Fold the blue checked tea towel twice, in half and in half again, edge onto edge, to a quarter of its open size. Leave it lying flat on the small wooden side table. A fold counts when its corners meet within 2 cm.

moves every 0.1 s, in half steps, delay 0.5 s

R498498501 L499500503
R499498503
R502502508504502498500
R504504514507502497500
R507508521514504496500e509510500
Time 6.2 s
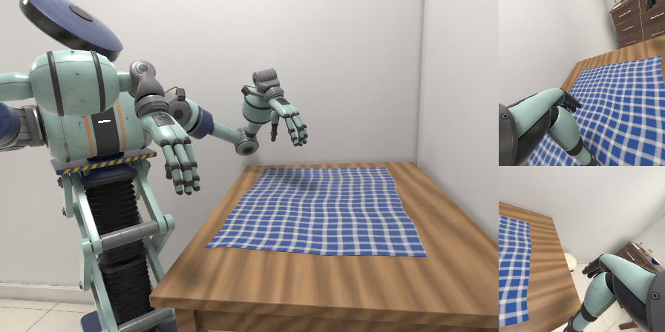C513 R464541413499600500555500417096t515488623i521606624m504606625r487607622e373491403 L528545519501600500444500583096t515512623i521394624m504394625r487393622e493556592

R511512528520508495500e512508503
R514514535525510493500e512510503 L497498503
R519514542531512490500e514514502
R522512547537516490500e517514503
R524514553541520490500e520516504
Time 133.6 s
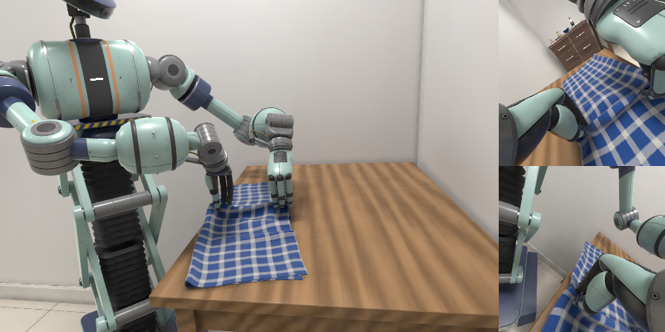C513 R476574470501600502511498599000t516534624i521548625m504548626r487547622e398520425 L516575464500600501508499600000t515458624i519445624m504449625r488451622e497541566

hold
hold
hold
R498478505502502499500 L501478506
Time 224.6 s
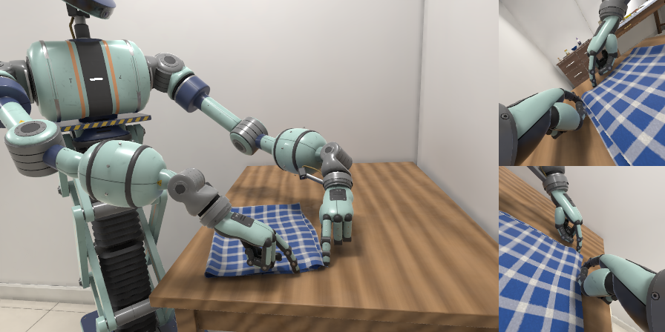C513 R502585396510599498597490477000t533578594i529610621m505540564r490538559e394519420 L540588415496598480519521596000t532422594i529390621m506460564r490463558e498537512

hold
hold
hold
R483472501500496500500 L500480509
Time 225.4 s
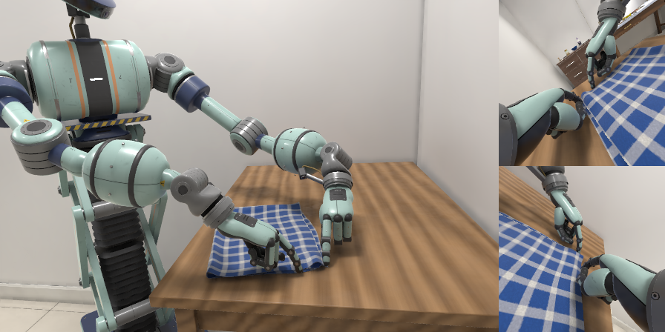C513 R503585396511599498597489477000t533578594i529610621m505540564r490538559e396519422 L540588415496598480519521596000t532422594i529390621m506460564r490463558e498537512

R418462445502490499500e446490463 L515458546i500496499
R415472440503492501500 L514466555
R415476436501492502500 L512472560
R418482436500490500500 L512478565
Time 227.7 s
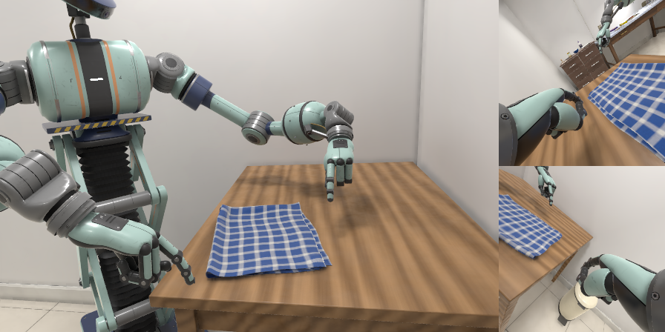C513 R459566360510599500599490498000t533578594i528610621m505540564r490538559e358514399 L550567447496598481519519596000t532422594i529390622m506460564r490463558e506536541

Re524524500 Le508522474
R497496503e525522502 L497498503e507520472
Re525520502 Le506516475
R497498503e526518504 Le506514475
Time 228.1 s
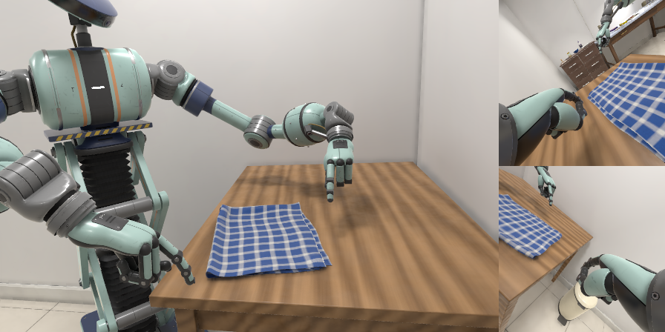C513 R459566360510599500599490498000t533578594i528610621m505540564r490538559e357517397 L550567446496598481519520596000t532422594i529390622m506460564r490463558e507540541

Re526516504 Le504510474
L499500503
hold
hold
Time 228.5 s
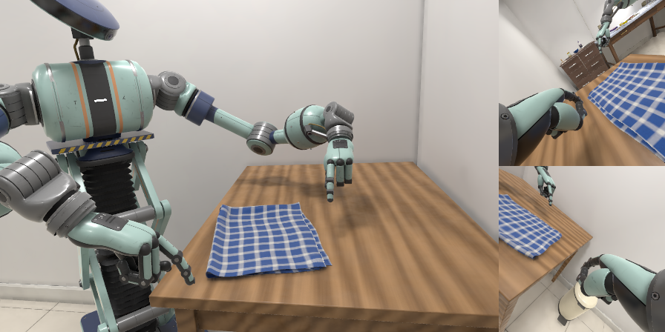C513 R459566360510599500599490498000t533578594i528610621m505540564r490538559e356521396 L550567447496598481519520596000t532422594i529390622m506460564r490463558e509546540

L497500503
hold
hold
R517500518 L494502516
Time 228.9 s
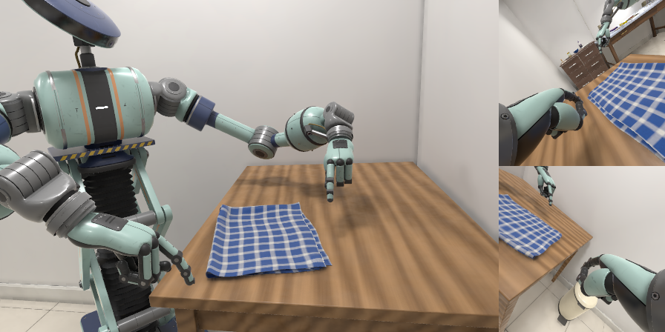C513 R459566360510599500599490498000t533578594i528610621m505540564r490538559e356524396 L550567447496598481519520596000t532422594i529390622m506460564r490463558e510548540

R540502534499502498500 L490506531
R557502547499504498500 L490510540
R564502554499504498500 L488510545
R570504556497504497500 L485512549
R573506559498506496500e573502526 L483514550
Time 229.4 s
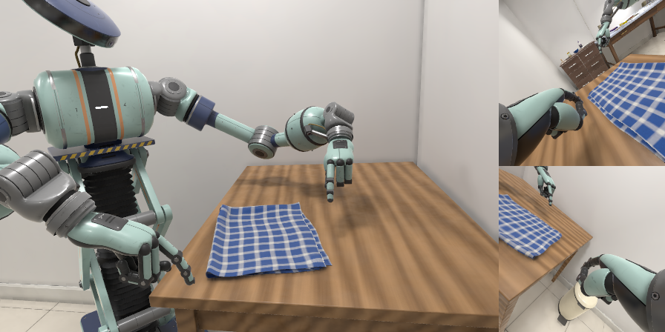C513 R459566360510599500599490498000t533578594i528610621m505540564r490538559e356523396 L550567447496598481519520596000t532422594i529390622m506460564r490463558e510548540

R575508562498506496500 L483516550
R575508562498506496500 L482516548
R574510561498506496500 L483516545498502501500
R574516561498506496500 L481520544
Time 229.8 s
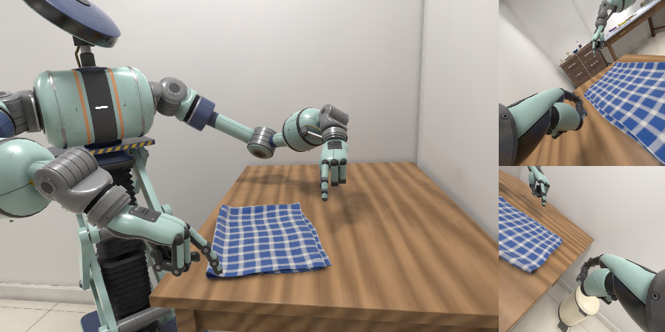C513 R471567369511599500599489496000t533578594i528610621m505540564r490538559e364524398 L548569454496598481519520596000t532422594i529390622m506460564r490463558e508550548

R572520561498508496500 L480522542
R570522562498508496500e582498559 L480522538
R567528559497508495500e581492562 L478524534
R562528553498510492500 L478526530
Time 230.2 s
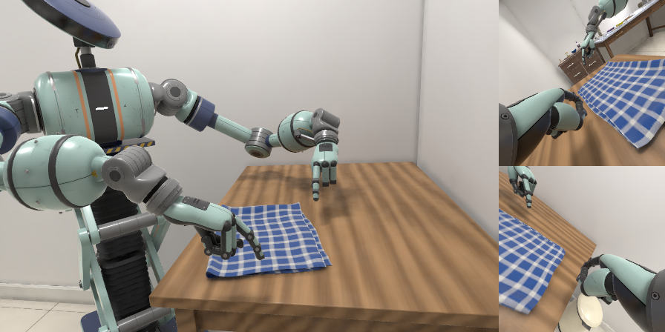C513 R488569381513599498599487492000t533578594i528610621m505540564r490538559e377524403 L544572464497598480519520596000t532422594i529390622m506460564r490463558e506552560

R547532544499512494500 L480528523
R533536538499512494500 L483526516
R515532524497510495500 L489522509498500501500
R503528516497510495500 L494518505
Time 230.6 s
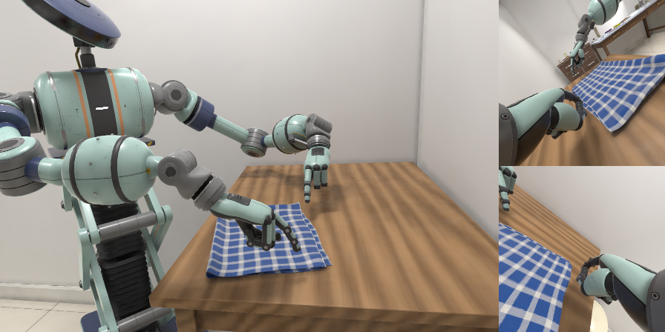C513 R504574394515599497598485487000t533578594i528610621m505540564r490538559e392525412 L540576472496598480519520596000t532422594i529390622m506460564r490463558e502554569

R495514509 L496510502
hold
L497500503
hold
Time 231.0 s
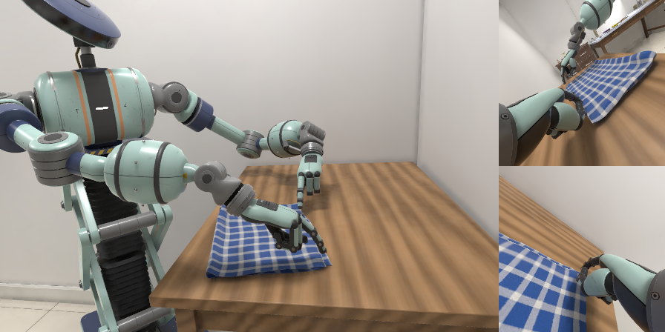C513 R517582402519598496596480479000t533578594i528610621m505540564r490538559e403526423 L537583477496598480519520596000t532422594i529390622m506460564r490463558e497556574

hold
hold
R488496508
hold
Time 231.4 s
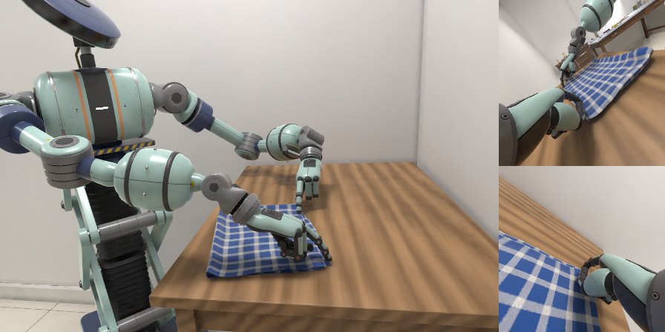C513 R519586403521598494594478475000t533578594i528610621m505540564r490538559e405528426 L536585477496598479519521596000t532422594i529390622m506460564r490463558e496558574

hold
hold
L501500502
R490500507 L504502500
R491502509 L504504500
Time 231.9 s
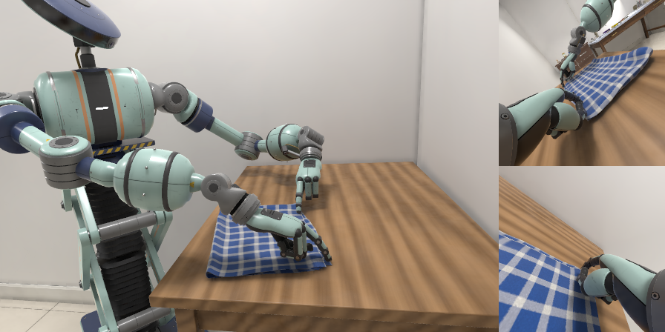C513 R519586403521598494594478475000t533578594i528610621m505540564r490538559e404528426 L536585477496598479519521596000t532422594i529390622m506460564r490463558e496558575

R493500508 L501504502
R492498506 L498502501
L498502501
R488498508i501500500 L498504501
R488498508500500500500 L498504501
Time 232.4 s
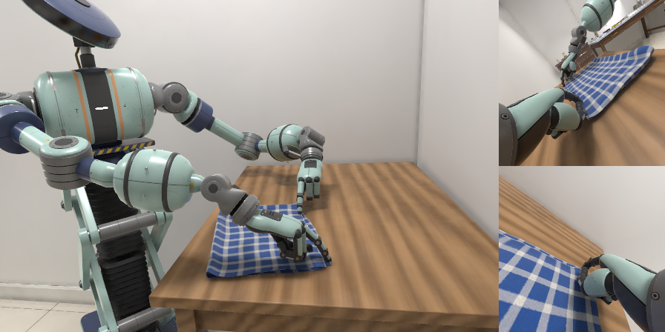C513 R519586403521598494594478475000t533578594i528610621m505540564r490538559e404529426 L536586477496598479519521596000t532422594i529390622m506460564r490463558e496558574

L498504501
Ri500499501
Li500501500
Ri500498501 L497502503
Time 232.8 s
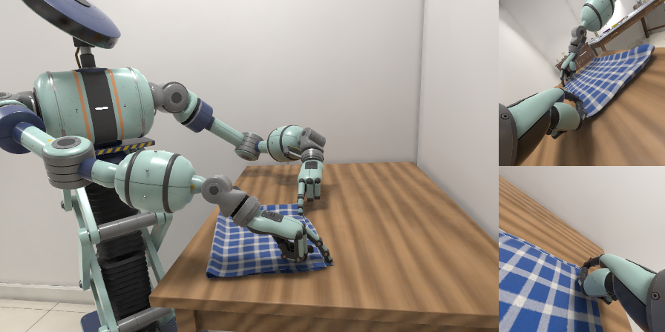C513 R519587403522597494594478475000t533578594i528610621m505540564r490538559e405529427 L537587477496598479519521596000t532422594i529390622m506460564r490463558e496558573

hold
R490498507
L498504501i500502501
R491500509i500498501
hold
Ri500497501 Li500503501
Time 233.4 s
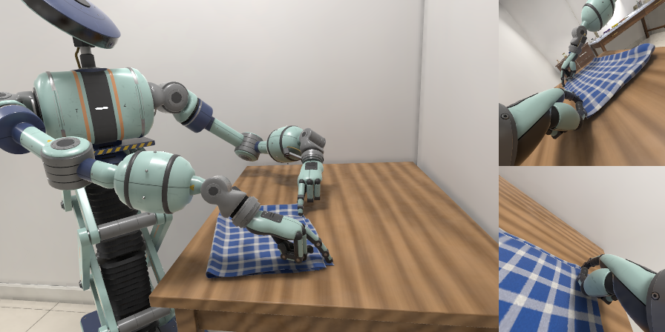C513 R519587403522597494594477475000t533578594i529611621m505540564r490538559e405529427 L537587476496598479519522596000t532422594i529389621m506460564r490463558e496558573

R490500507
hold
Ri499497501
Li500503501
